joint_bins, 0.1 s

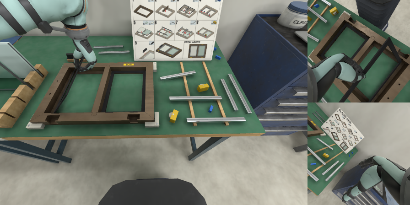R joints 159 11 96 113 36 109 54, 366 -416 349, 0 0 -100, 100 0 0, 81, tips 13 -10 103, 18 89 104, 3 89 105. L joints 103 59 -77 83 143 -125 -6, 546 257 129, 0 70 -71, 14 70 70, 0, tips 13 -34 105, 17 -46 105, 4 -44 106. Torso joints 176. Base. Camera 184 -2 430, 56 -2 -83, -3 -100 1

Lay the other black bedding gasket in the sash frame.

128 128 128 128 128 128 128 255 128 128 128 128 128 128 128 128 128 128 120 121 127 123 127 135 0 128 128 128 128 128 128 128 128 128 128 128 128 128
